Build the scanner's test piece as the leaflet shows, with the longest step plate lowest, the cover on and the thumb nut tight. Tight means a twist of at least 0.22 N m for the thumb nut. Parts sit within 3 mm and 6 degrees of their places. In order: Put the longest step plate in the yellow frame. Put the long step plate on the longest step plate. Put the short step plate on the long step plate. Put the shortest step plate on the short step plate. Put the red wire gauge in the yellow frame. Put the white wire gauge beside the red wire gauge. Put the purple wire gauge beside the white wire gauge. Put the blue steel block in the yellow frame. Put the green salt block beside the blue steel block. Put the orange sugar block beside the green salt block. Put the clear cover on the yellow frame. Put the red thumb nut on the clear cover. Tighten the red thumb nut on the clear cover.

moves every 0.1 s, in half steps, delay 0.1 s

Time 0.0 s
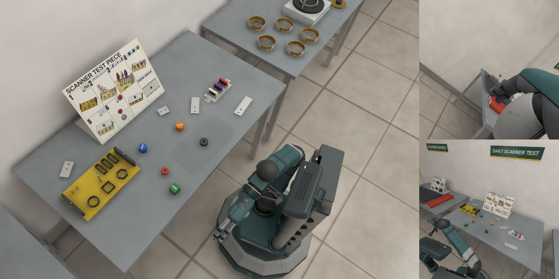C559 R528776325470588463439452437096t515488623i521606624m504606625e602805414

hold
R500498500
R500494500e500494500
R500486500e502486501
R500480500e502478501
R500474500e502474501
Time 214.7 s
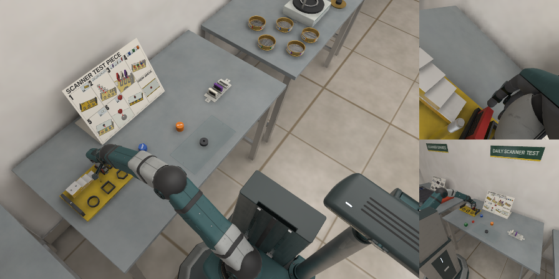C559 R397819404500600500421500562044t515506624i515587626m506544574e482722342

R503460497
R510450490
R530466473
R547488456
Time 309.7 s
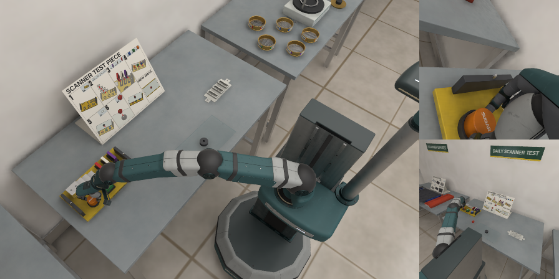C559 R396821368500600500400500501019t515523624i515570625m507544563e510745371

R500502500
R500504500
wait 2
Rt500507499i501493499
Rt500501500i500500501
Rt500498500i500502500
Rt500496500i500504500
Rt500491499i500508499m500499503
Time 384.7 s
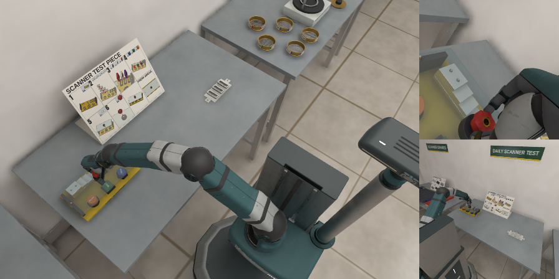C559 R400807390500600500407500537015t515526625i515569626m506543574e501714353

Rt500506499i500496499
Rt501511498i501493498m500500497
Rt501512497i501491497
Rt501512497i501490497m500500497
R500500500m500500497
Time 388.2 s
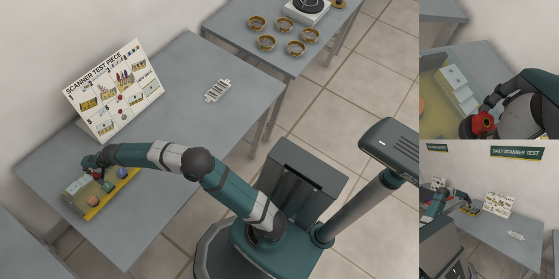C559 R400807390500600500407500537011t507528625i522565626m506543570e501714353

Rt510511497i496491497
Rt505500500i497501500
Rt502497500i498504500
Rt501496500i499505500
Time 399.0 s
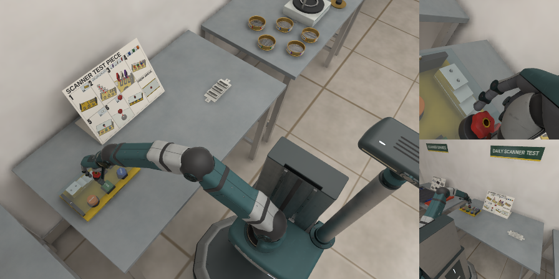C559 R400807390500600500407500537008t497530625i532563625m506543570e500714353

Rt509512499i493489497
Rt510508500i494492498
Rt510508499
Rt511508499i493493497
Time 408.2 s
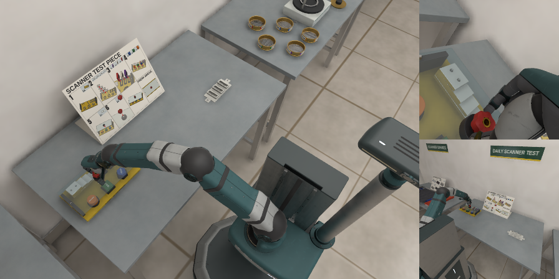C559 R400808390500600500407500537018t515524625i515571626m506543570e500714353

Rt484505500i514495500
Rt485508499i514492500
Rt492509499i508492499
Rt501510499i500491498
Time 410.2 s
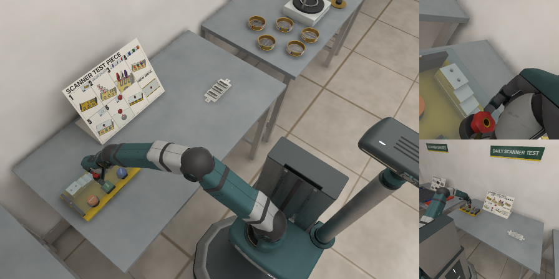C559 R400808390500600500407500537019t514523625i516571625m506543570e500714353

Rt484507500i515493500
Rt489509500i511492500
Rt497510499i503491499
Rt505511499i496489498
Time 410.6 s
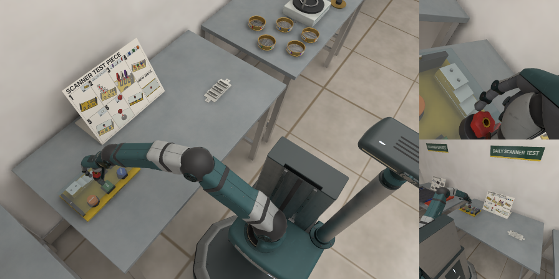C559 R400808390500600500407500537009t497530625i532564625m506543570e500714353

Rt509512499i494489497
Rt510508500i495492498
Rt510507500i494493498
Rt511507500i494494498
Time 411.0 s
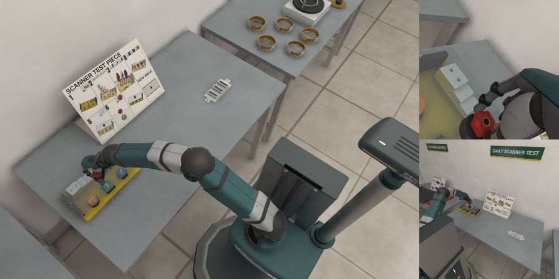C559 R400808390500600500407500537005t499532625i530561625m506543570e500714353

Rt511508499i493494498
Rt512508498i493493497
Rt512509497i493493497
Rt511509497i493492497
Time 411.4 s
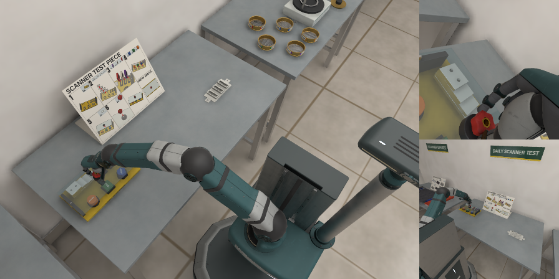C559 R400808390500600500407500537010t506529625i523565626m506543570e500714353

Rt510510497i494491497
Rt509511497
Rt503499500i497501500
Rt501496500i499504500
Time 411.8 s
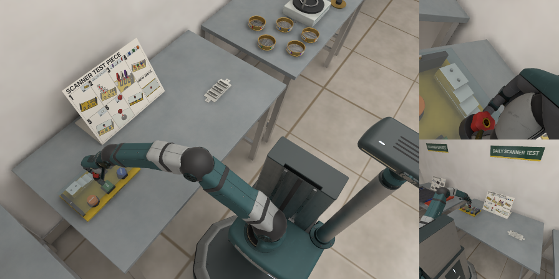C559 R400808390500600500407500537013t514527625i515567625m506543570e500714353

Rt500495500i500505500
Rt496497500i505503500
Rt489501500i511499500
Rt484506500i515494500
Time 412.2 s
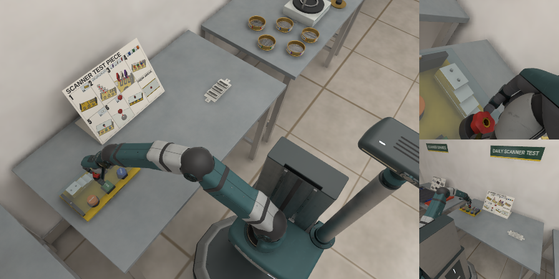C559 R400808390500600500407500537020t512523625i517571626m506543570e500714353

Rt486509499i514492500
Rt494510499i507492499
Rt503511499i499490498
Rt508512500i494489498
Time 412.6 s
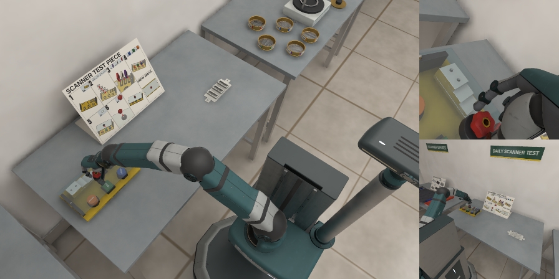C559 R400808390500600500407500537007t497531625i532563625m506543570e500714353

Rt510509500i494491498
Rt510508500i494493498
Rt511508499
Rt511508499i493494497
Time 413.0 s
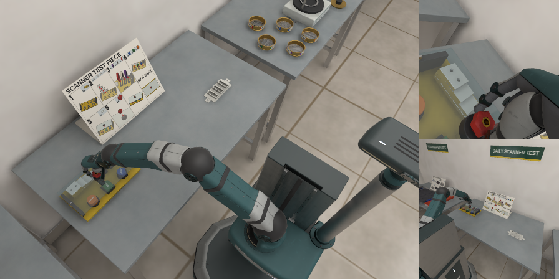C559 R400808390500600500407500537007t500531625i529561626m506543570e500714353

Rt512508498i493494497
Rt512509498i492493497
Rt512509497i493492497
Rt511510497i494491497
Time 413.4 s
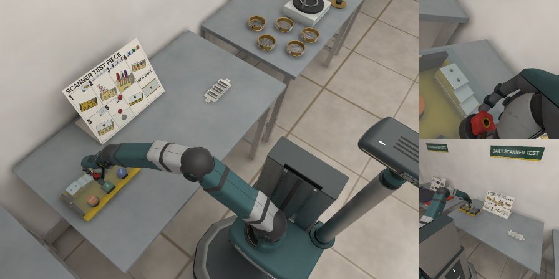C559 R400808390500600500407500537012t507528625i522565626m506543570e500714353

Rt509511497i495490497
Rt504500500i496501500
Rt502498500i498503500
Rt501496500i500505500
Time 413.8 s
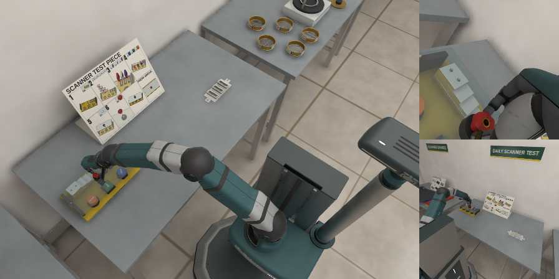C559 R400808390500600500407500537015t514526625i515568626m506543570e500714353

Rt498497500i502503500
Rt492500500i509501500
Rt485504500i514496500
R500502500t484508500i515492500
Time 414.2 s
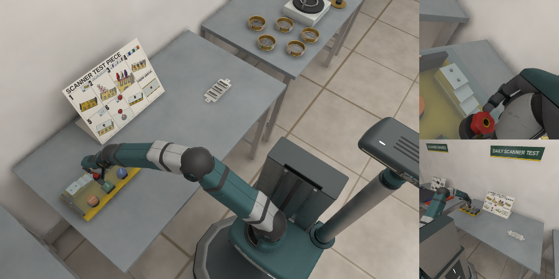C559 R400808390500600500407500537019t510523625i520571626m506543570e500714353

Rt490509499i509491499
R500500500t499510499i501491499
Rt507512499i495490498
Rt509512500i493489498
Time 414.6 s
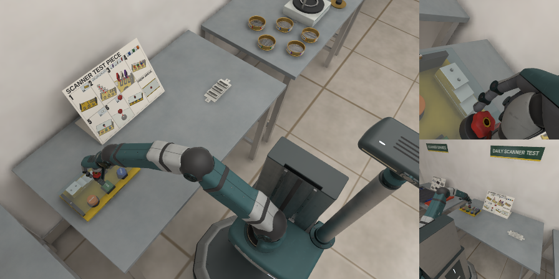C559 R400808390500600500407500537006t497532625i531562625m506543570e500714353

Rt510508500i494492498
Rt511508500
Rt511508499i494493497
Rt512508498i494493497
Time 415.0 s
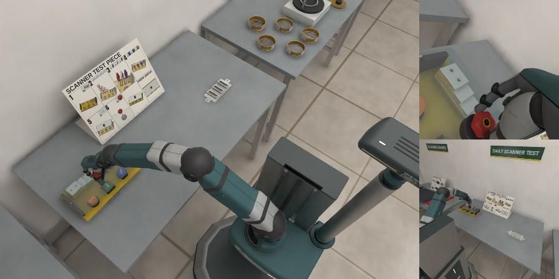C559 R400808390500600500407500537008t500530625i528562626m506543570e500714353

Rt513509498i493493497
Rt513510497i493492497
Rt512510497i493491497
Rt510511497i494490497
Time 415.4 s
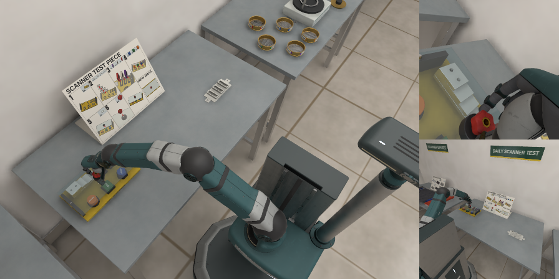C559 R400808390500600500407500537013t508527625i521566626m506543570e500714354

Rt508512497i496490497
Rt503500500i497502500
Rt501497500i499504500
Rt500496500i501504500
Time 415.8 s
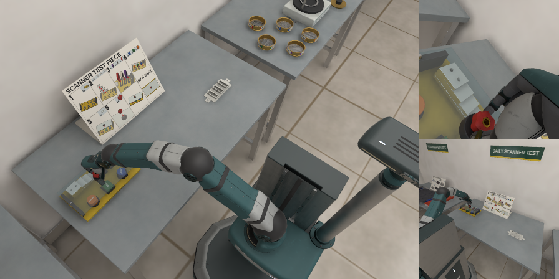C559 R400808390500600500407500537015t514526625i515568626m506543570e500714354

Rt494498499i506502499
Rt488502500i512498500
Rt484507500i516494500
Rt487509500i512492500
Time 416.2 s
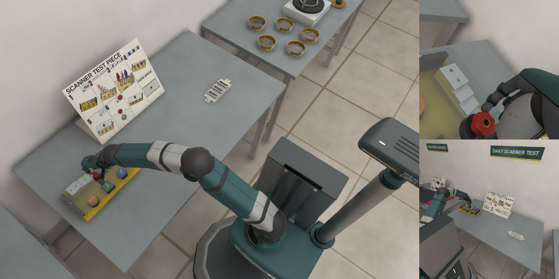C559 R400808390500600500407500537018t506524625i523570625m506543570e500714353

Rt496510499i505491499
Rt504511499i497490498
Rt509512499i494489497
Rt510508500i494491498
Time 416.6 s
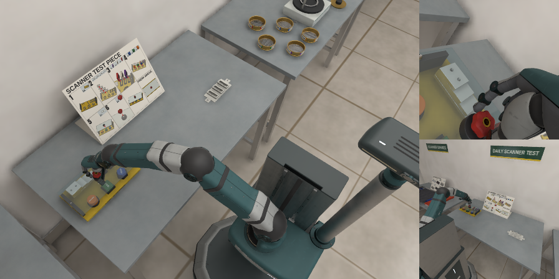C559 R400808390500600500407500537005t498532625i531561625m506543570e500714353

Rt510508500i494492498
Rt511508500i494493498
Rt511508499i493493497
Rt512509498i492493497
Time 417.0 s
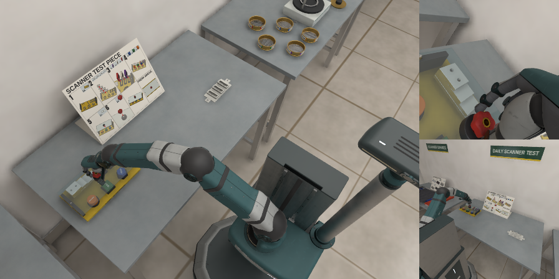C559 R400808390500600500407500537008t501530625i528563626m506543570e500714353

Rt513509497i492493497
Rt513510497i493491497
Rt511511497i494490497
Rt509512497i496490497
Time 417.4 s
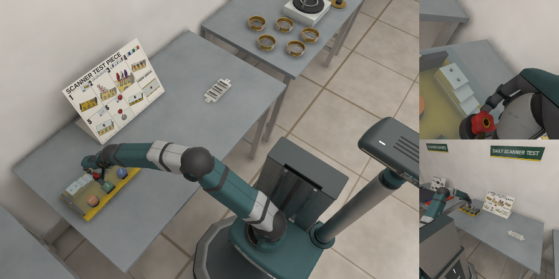C559 R400808390500600500407500537014t510526625i519567626m506543570e500714354

Rt504501500i497500500
Rt502498500i499503500
Rt501497500i500504500
Rt497498499i503503499
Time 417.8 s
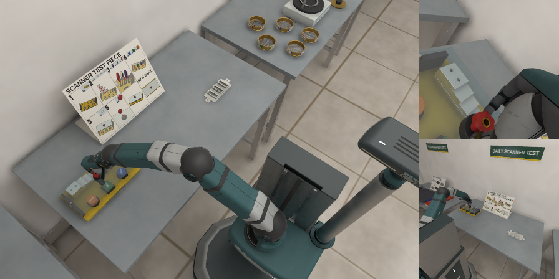C559 R400808390500600500407500537017t514524625i515569626m506543570e500714354

Rt491501499i510500499
Rt485505500i515495500
Rt485508500i515492501
Rt492509500i508492500
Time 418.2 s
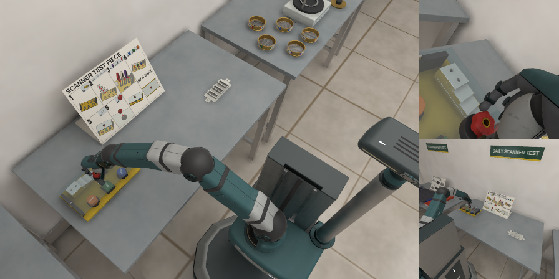C559 R400808390500600500407500537016t503525625i527569625m506543570e500714353

Rt501510500i500491499
Rt507512499i494489497
Rt509512499i493489497
Rt510508500i494492498
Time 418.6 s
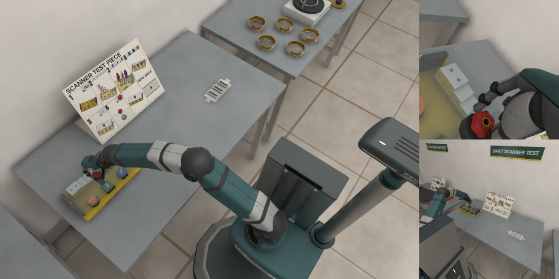C559 R400808390500600500407500537006t499532625i531561625m506543570e500714353

Ri494492498
Rt511508499i493493497
Rt512508498i493493497
Rt512509498i492492497
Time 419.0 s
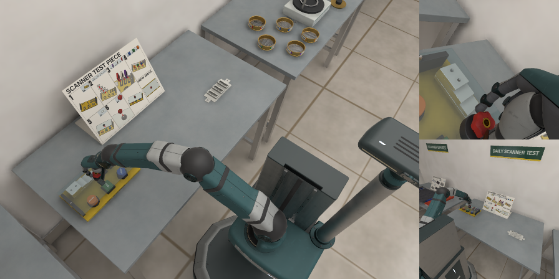C559 R400808389500600500407500537010t502529626i527564626m506543570e500714353

Rt513510497i493492497
Rt512512497i493491497
Ri495490497
Rt508513497i497489497
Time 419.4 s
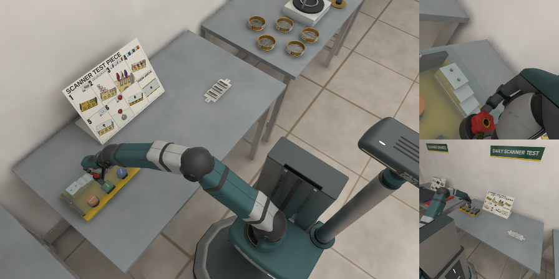C559 R400808390500600500407500537015t512526626i518567626m506543570e500714353

Rt502500499i498502500
Rt501497499i499504500
Rt498497499i501504500
R500500500t493500500i507501500
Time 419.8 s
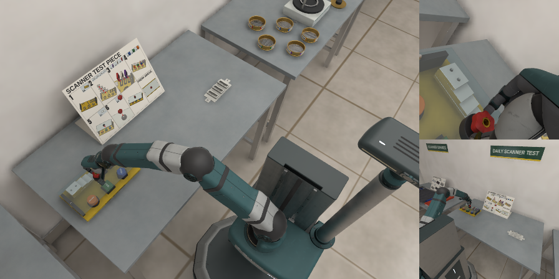C559 R400808390500600500407500537018t515524625i515570626m506543570e500714354

Rt486504500i513497500
Rt484508500i516493500
Rt489509499i511492499
Rt497510500i503491499
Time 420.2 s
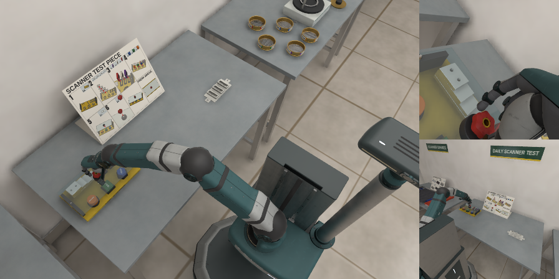C559 R400808390500600500407500537013t499527625i530567626m506543570e500714354

Rt505511500i496489498
Rt508512500i493489498
Rt510509500i494492498
Rt510508499
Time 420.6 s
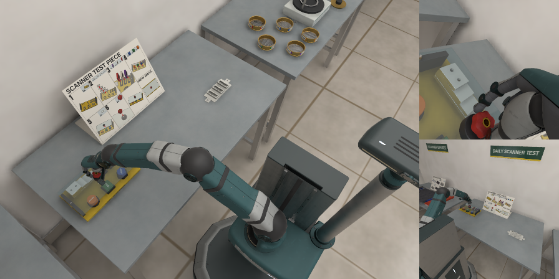C559 R400808390500600500407500537006t499532625i530561626m506543570e500714353

Rt511508499i494492497
Rt511507499i493493497
Rt512508498i492493497
Rt513508498i492493497
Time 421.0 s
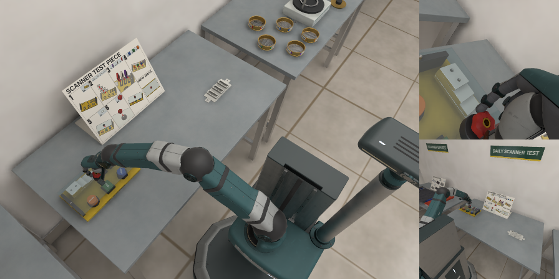C559 R400808390500600500407500537009t502530625i526564626m506543570e500714353

Rt514509497i493492497
Rt513510497i494491497
hold
Rt505500500i497501500
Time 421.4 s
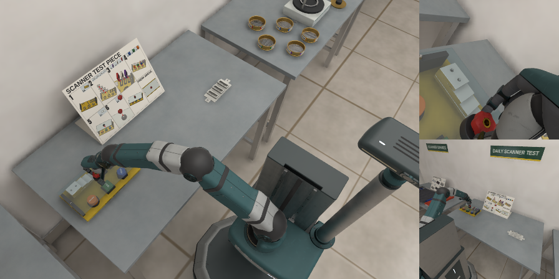C559 R399808390500600500407500537013t511527625i517567626m506543570e500714353

Rt503497500i498504500
Rt502496500i500505500
R502500501t496498500i504503500
Rt489501500i511499500
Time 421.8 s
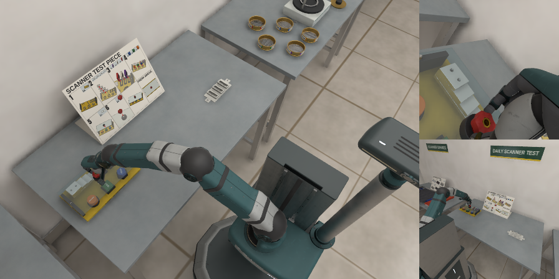C559 R400808390500600500407500537019t514524625i515571626m506543570e500714354

Rt484506500i515494500
Rt486508500i514492500
Rt494509499i507492499
Rt503511499i499490498
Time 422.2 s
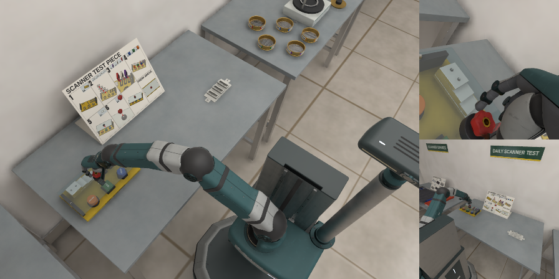C559 R400808390500600500407500537011t497528625i532565626m506543570e500714354

Rt508512499i493489497
Rt510507500
hold
Rt510506500i495494498
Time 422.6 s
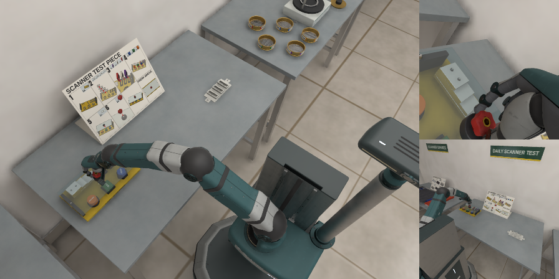C559 R400808390500600500407500537003t499534624i529560625m506543570e500714354

Rt511506499i494494498
Rt512506499i493495498
Rt514506498i493494497
Rt514507498i493494497
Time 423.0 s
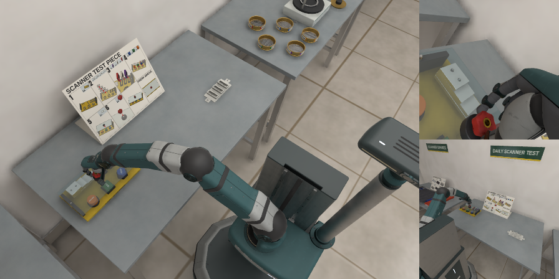C559 R399808389500600500407500537007t501531624i524563625m506543570e500714353

Rt515508498i494493497
Rt515509498i495492498
R502498504500500500500t511499501i495502500
Rt510497501i496505500
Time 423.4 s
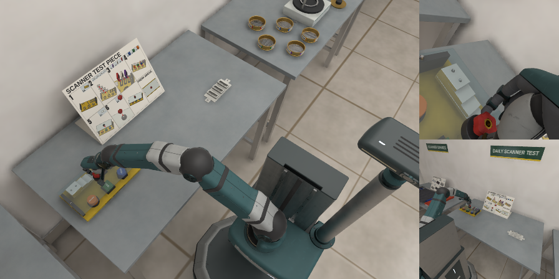C559 R399808389500600500407500537012t505528624i518565625m506543570e500714353

Rt509496501i498506500
Rt503498500i502504500
Rt495500500i509500500
R502500501t487505500i514496500
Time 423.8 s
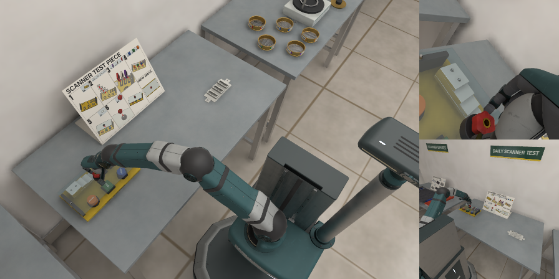C559 R399808390500600500407500537020t513523625i516571625m506543570e500714353

Rt485508500i515492500
Rt490509500i509492500
Rt499510499i501491499
Rt507512499i495489498
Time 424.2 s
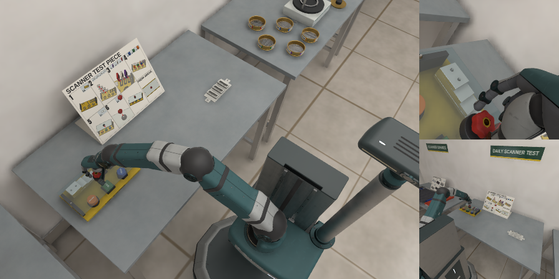C559 R400808390500600500407500537008t497530625i532564626m506543570e500714353

Rt509511499i493489497
Rt510507500i495492498
Ri495493498
Rt510506499i494493497
Rt512506499i493493497
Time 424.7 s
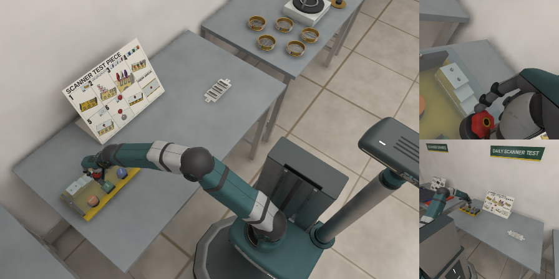C559 R400808390500600500407500537005t500533625i529562626m506543570e500714354

Rt513506498i492494497
Rt514507498i493494497
Rt514508498i493493497
Rt514509498i494492498
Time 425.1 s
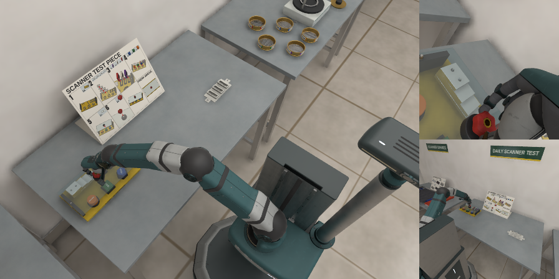C559 R399808389500600500407500537010t504530624i522564625m506543570e500714353

hold
Rt510507499i497494498
Rt510500500i498500499
Rt510495501i498506500
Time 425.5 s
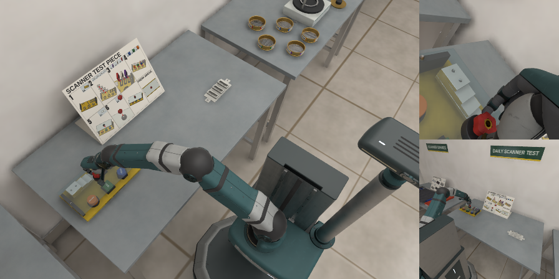C559 R399808389500600500407500536012t505527624i517566625m506543570e500714353

hold
hold
hold
hold
hold
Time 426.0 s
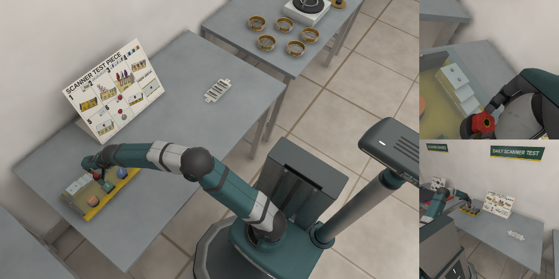C559 R400808390500600500407500537020t515523625i515571625m506543570e500714353

Rm500500502
hold
Rm500500502
Rt500497500i500502500m500500502
Rm500500502
R500502500
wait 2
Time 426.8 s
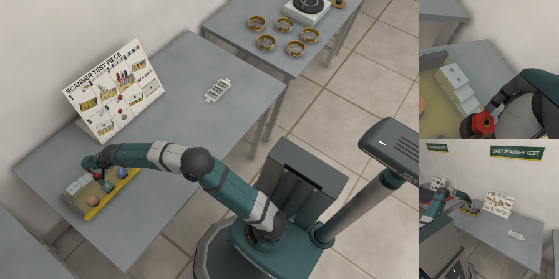C559 R400808390500600500407500537023t515520625i515573626m506543574e500714354

hold
hold
R502500501
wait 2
R501502498
hold
